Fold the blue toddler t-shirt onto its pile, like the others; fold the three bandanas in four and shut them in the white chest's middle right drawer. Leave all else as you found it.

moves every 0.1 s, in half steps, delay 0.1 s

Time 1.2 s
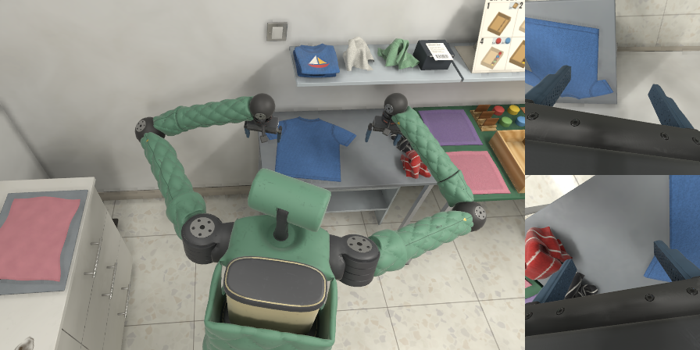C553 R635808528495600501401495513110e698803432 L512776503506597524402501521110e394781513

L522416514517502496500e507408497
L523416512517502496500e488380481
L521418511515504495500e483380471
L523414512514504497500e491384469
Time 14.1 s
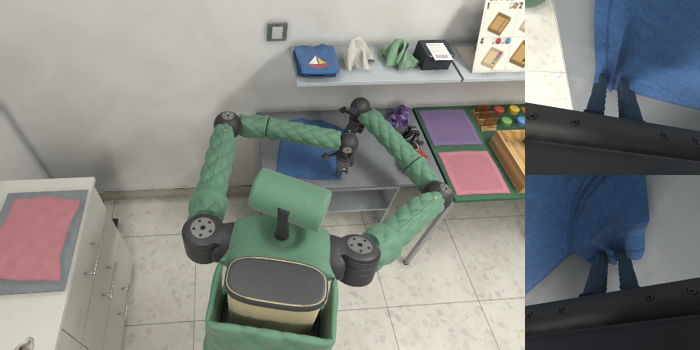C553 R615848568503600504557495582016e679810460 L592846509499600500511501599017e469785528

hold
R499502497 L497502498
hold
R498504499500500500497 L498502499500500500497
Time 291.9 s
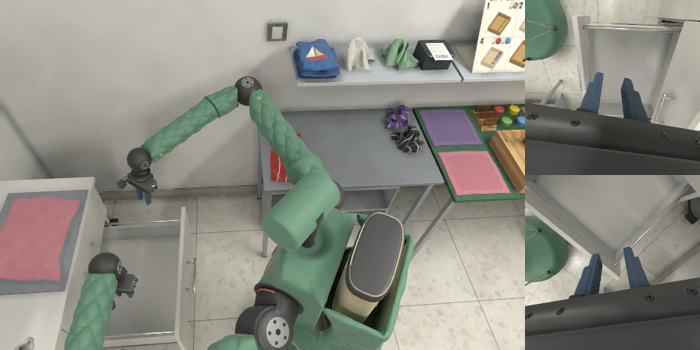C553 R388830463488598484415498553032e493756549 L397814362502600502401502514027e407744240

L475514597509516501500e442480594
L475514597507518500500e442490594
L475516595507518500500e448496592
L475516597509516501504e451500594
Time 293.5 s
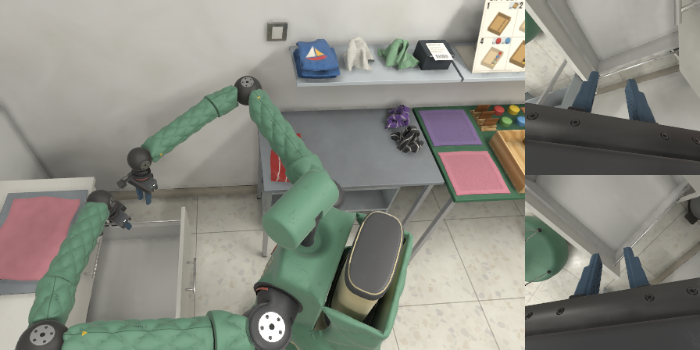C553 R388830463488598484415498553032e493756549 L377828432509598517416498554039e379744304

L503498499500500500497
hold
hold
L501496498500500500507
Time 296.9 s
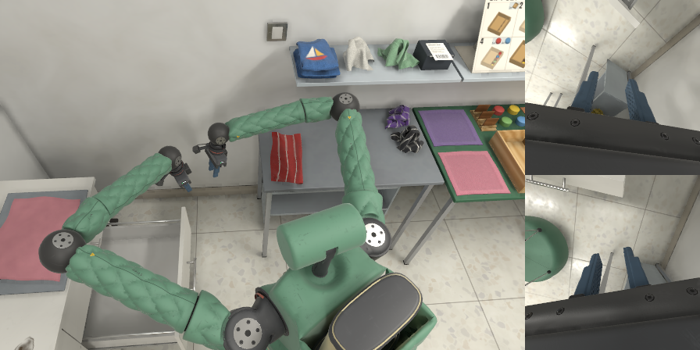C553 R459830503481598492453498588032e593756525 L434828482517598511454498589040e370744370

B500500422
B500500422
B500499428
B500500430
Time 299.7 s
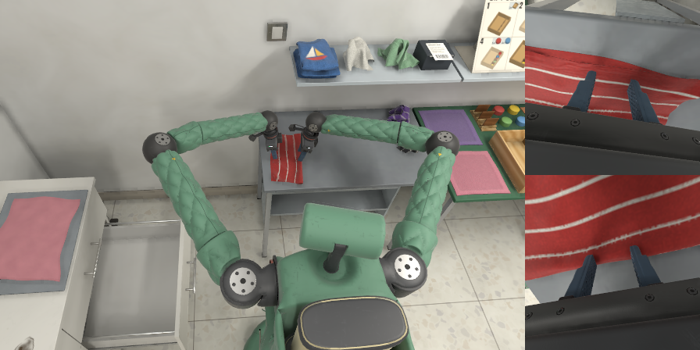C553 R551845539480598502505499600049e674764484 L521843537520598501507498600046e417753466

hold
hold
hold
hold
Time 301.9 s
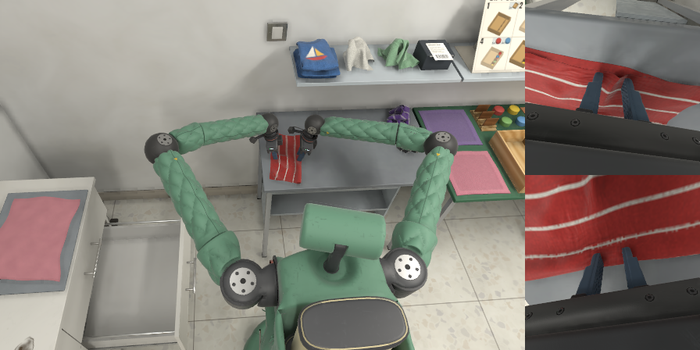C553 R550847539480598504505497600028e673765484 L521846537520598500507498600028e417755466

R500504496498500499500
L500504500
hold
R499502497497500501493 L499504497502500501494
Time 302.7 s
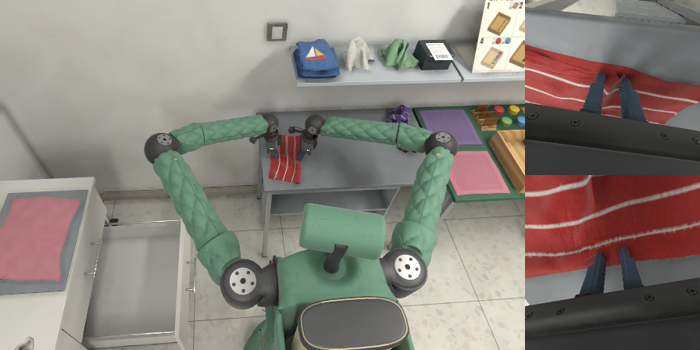C553 R550847539479598503505498600022e673765484 L521846537520598501507498600022e417755466

R499502497
L499502497
R499504497
R499504497498500499494 L499504497501500498495
hold
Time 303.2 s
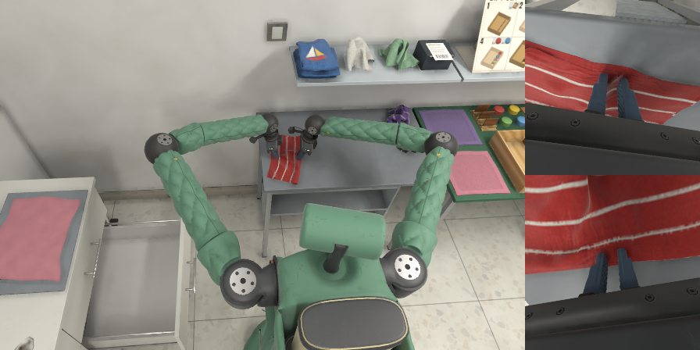C553 R550848539480598504505497600016e673765484 L521846537520598501507498600015e417755466

R500502496 L498504499500500500497
hold
R499504497499500502497 L501504498502500501497
R499504497499500502497
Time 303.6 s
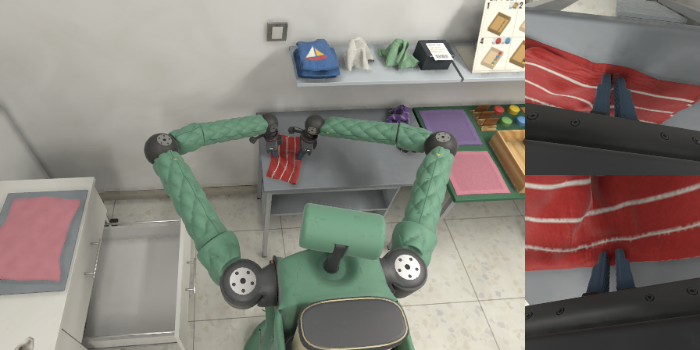C553 R550848539480598503505498600010e673765485 L521846537520598500507498600007e417755466

R500502496498500499497 L499502497500500500505
hold
R499504497 L499504497500500500495
hold
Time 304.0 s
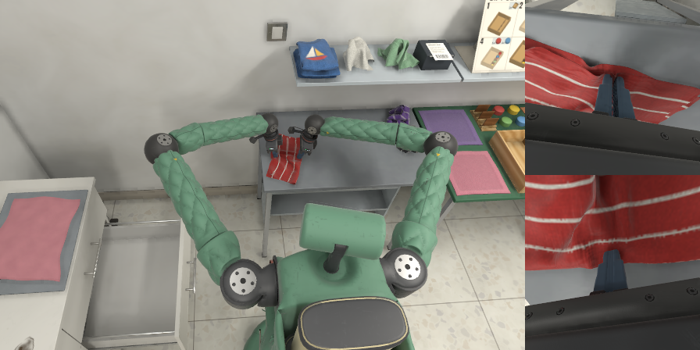C553 R550848539480598503505498600000e673765485 L521846537520598501507498600004e417755466

R499502497
hold
hold
R499504497
hold
hold
R499502497
hold
R499504497
hold
hold
R499502497
hold
hold
R499504497
hold
hold
R499502497
hold
hold
R499504497
hold
hold
R499502497
hold
hold
R499504497
hold
hold
R499502497
hold
hold
R499504497
hold
hold
R499502497
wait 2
R499504497
hold
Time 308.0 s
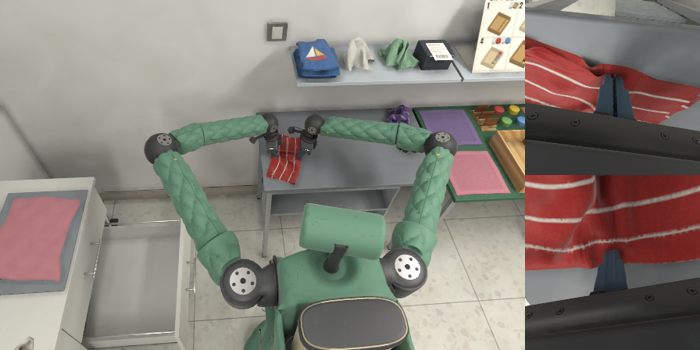C553 R550848539480598503505498600000e673766485 L521846537520598501507497600002e417755466

hold
R499502497
hold
hold
R499504497
hold
hold
R499502497
hold
hold
R499504497
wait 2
R499500497 L499504497500500500514
R499496497500500500510 L499502497500500500524
R501492498
R501488498 L499500497
hold
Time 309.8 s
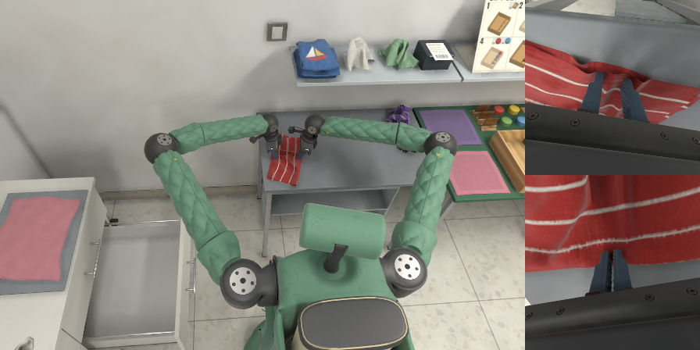C553 R551847539480598503505498600010e673765485 L521846537520598501507498600026e417755466

hold
hold
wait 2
R498484499500500500506 L499488497500500500503
R498472499500500500518 L498472499500500500508
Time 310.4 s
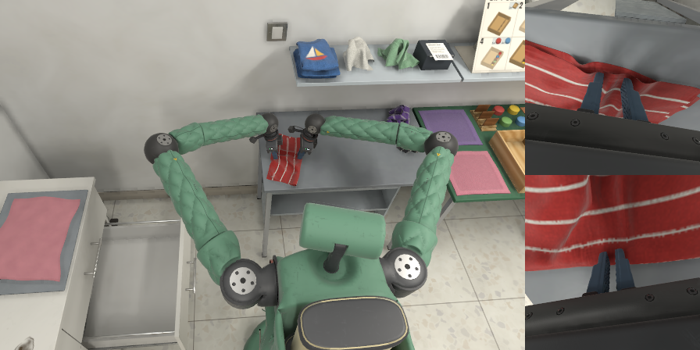C553 R551846539480598503505498600010e673765484 L521846537520598501507498600026e417755466

R499462502 L499460502
R500462504499502502504 L500458504500500500507
R502470513 L502466515498502499500e515498509
R506480525497504501504 L503478530498504499500e526506518
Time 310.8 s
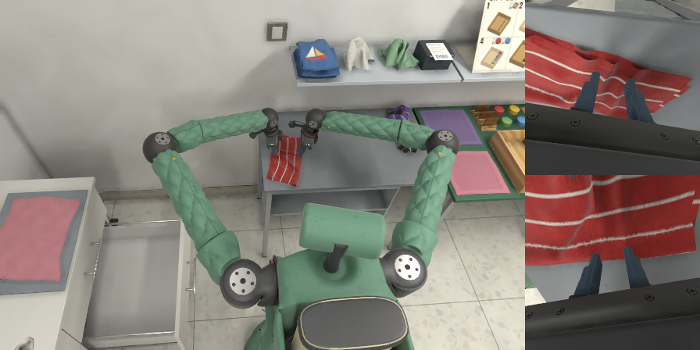C553 R550839540479598503506499600032e674763484 L521838538520598501507498600036e417753465

R508486540496504500500 L505486545498504499500e535516526
R510488548496504500503 L507490554498504499504e540520530
R510490553497504498500 L509492557498504499500
R510492553498504499500 L509492557500504500500
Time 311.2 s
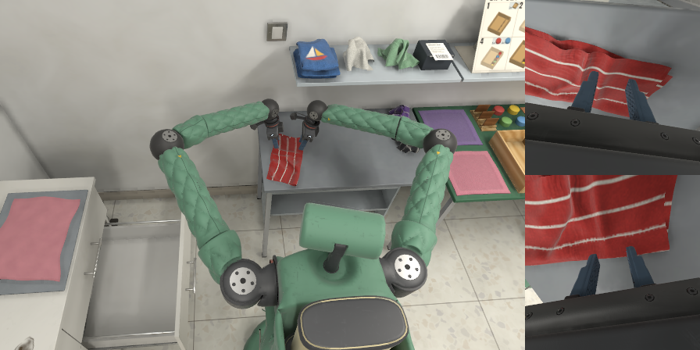C553 R552836549480598500509502600039e671762485 L522836549521598498510500599040e422753469

R506494551498504499500 L509494555499504502500
R507500546496502500500e462516519 L506500548497502501500
R505506545496502500500e460516520 L507506546498502499500
R503510544498502499504 L507508546498502499500
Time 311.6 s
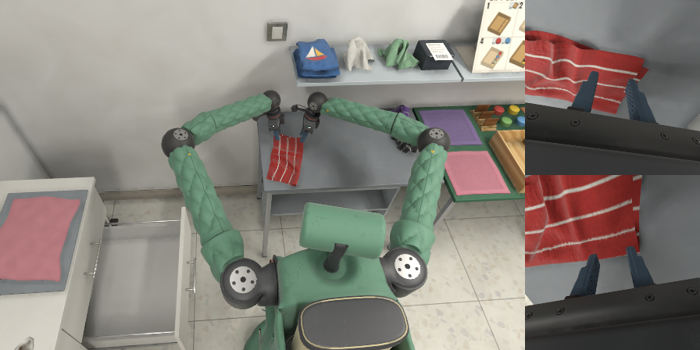C553 R554836561480598497511505599039e667764487 L524836561520598496513502599040e430756474

R502508534498502499500 L504508535
R503506525 L503506525
R501502510500500500497 L500502512500500500500
R500500500500500500500 Le521512511
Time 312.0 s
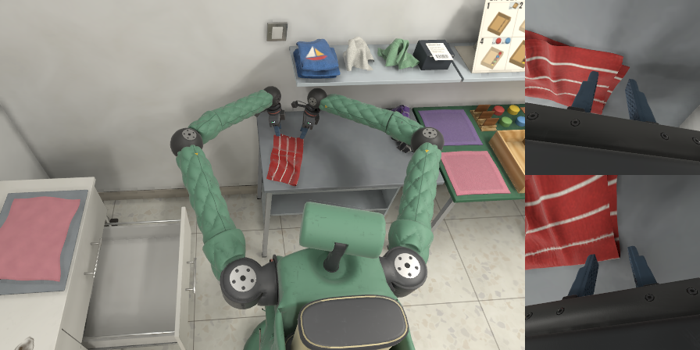C553 R555839568480598496512506599043e662765490 L525838568521598494514503599040e437760478

hold
hold
R498496499
hold
hold
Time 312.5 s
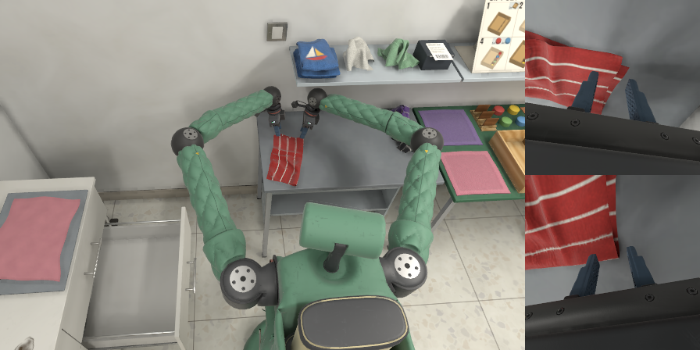C553 R555839568480598496512507599040e662766490 L525838568521598494514503599040e438760478

L501496498
hold
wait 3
R497496498
hold
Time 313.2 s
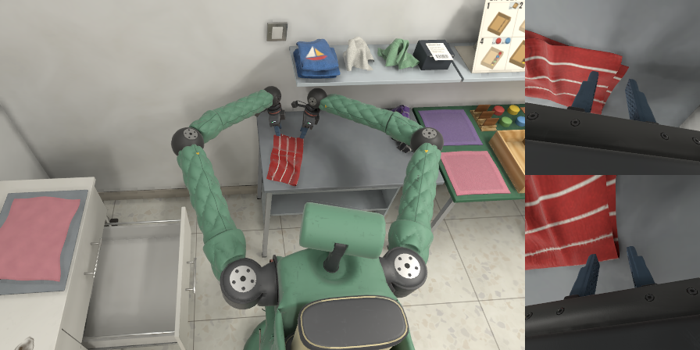C553 R555839568480598496512507599040e662766490 L525838568521598494514503599040e438760478

hold
hold
R502502497 L498502499501500503500
R502508497500500504500 L500508500500500504505
R500514496500500507500 L503512499499500506500
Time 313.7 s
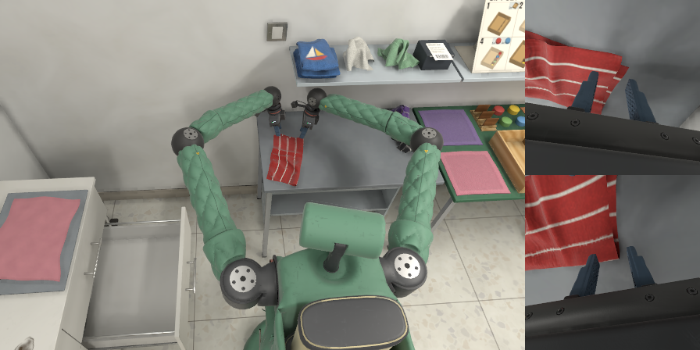C553 R555839568480598496512507599040e662766490 L525839569520598494514503599040e438760478

R500518496500502507500 L503518499499500509503
R500518496499502509500 L503520499501502510500
R502518497499500509500 L503518499499502509500
R502514497500500507500 L503514499500500507500
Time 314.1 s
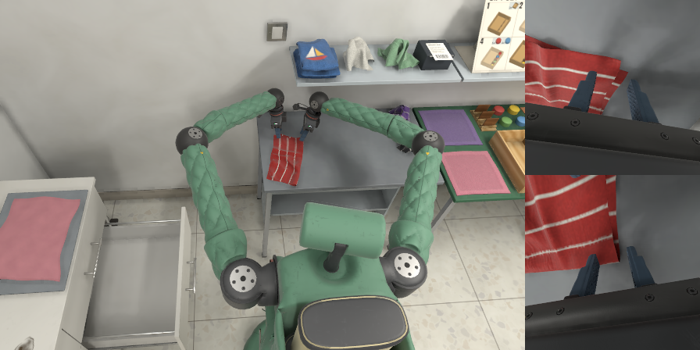C553 R555843567475597496513508599040e664770489 L526843569514599494514504599043e442761480

R500508496501500506500 L501510498500500504500
hold
hold
L498496499502500501500
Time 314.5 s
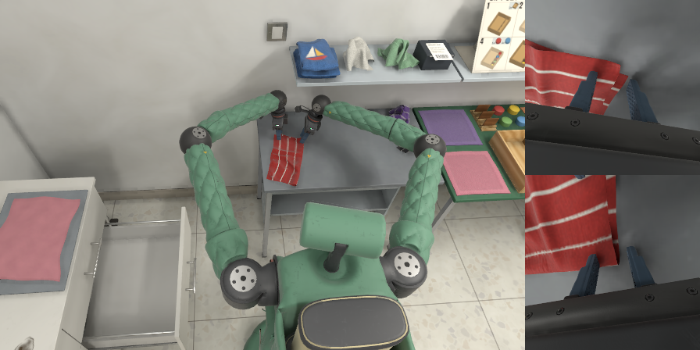C553 R555846567471595496512508599040e667773488 L527845569510599493514506599043e444761481

R499498497
L499498497
hold
hold
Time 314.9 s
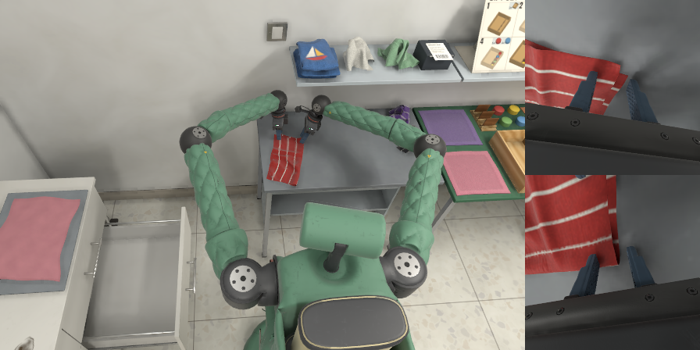C553 R555846567471595496512508599040e667773488 L527845569510599494514505599043e444761481

hold
L497496498
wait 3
R498498499 L499498497
R498500499 L499500497
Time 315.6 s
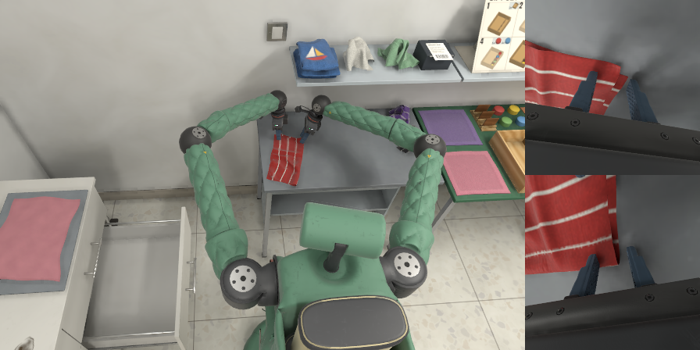C553 R555846567471595496512508599040e667773488 L526845569510599494514505599043e444761481

R497500498 L499502497
R497500498 L499502497
R496502495500500500495 L498502496500500500494
R497502493 L499502494
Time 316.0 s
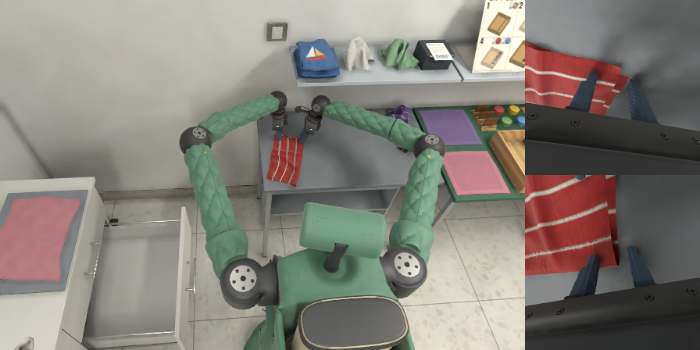C553 R555847567471595496512508599040e667773488 L526846569510599494514505599043e444762481

R496502491500500500492 L498502492498500499488
R498500492 L497502489
R496500491498500499493 L497502489500500500493
R497500489 L497502489
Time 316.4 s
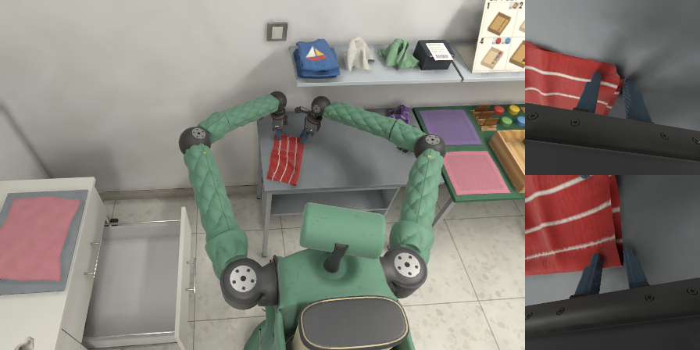C553 R555847566471595497512507599031e667773488 L526846568510599493514505599032e444762481

R496500488497500501493 L497502489500500500495
R497500489 L497500489
R497498489500500500493 L499500490500500500494
R497500489 L499500490
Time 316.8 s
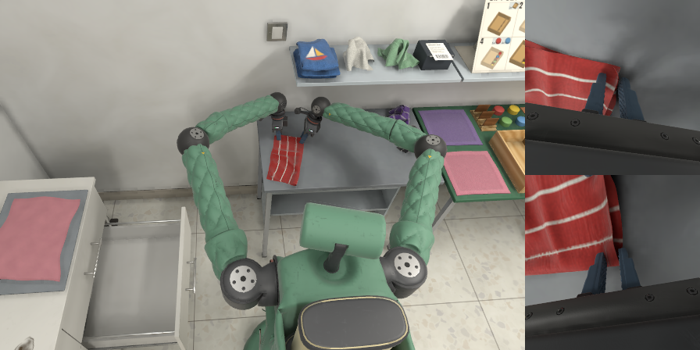C553 R555847565470595496512508599019e667774488 L526846567510599494514505599019e442761480

R498500492500500500496 L497502489500500500495
R498498492 L497500489
R498498492500500500495 L498500492
R498500492500500500495 L497502493
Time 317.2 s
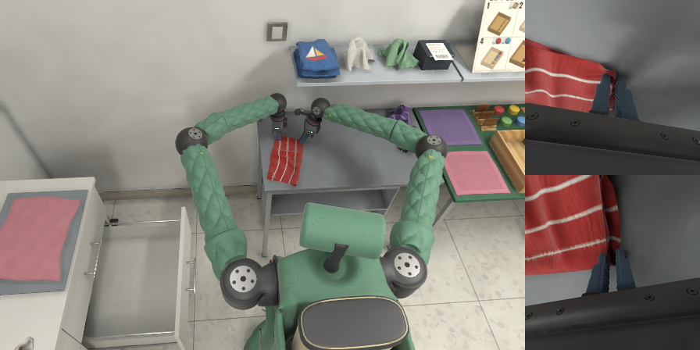C553 R554847563471596496512508599011e668773488 L526846565510599494514505599009e441761480

R497500493500500500495 L499502494
R498500496498500499495 L499500494
hold
hold
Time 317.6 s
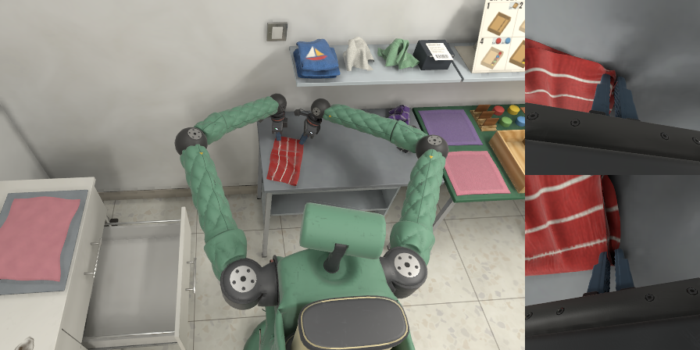C553 R554847563471596496513508599009e668773487 L526846564510599494514505599009e440761480

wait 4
R498494496 L499496497
R498488496502500501500 L499488497501500498500
R499480497503500499500 L499480497504500498500
R499472497504500498500 L498472496506500499495
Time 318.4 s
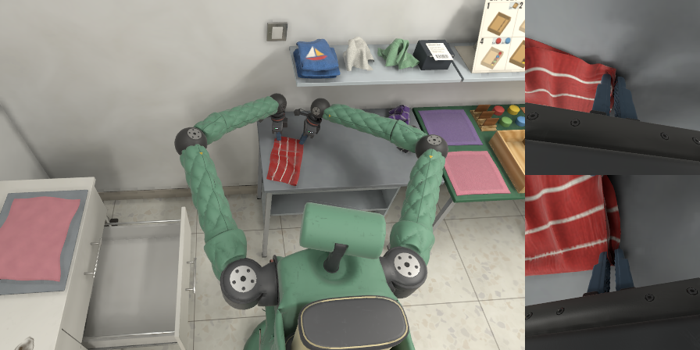C553 R554847562471596496512508599009e669773487 L526845564510599494514505599007e440761479

R499470497506500499500 L498470496506500499500
R499472497507498500500 L498470496507500497500
R499474494508498498500 L499472494509500496500e495494497
R496474491509500496500 L498474492509500496500
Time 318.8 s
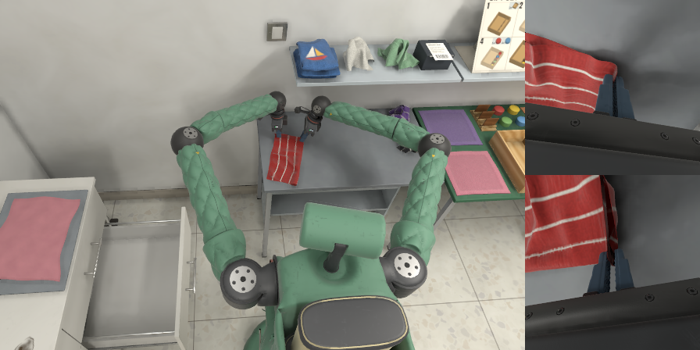C553 R554841562471596500512504599009e670770487 L526840564512599498514500599003e437758478

R496472488509500496500 L496472488508500498500
R497474486508500498500 L498474485508500498500
R498480487507500500500 L499480486508500498500
R500488488506500499500 L499486490506500499500
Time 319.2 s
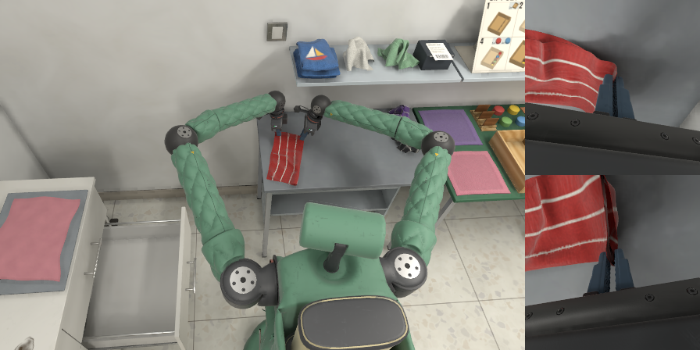C553 R554836560474596506512497599009e672766485 L525835562513599505514494599003e433754475

R500492493 L499492494
hold
hold
hold
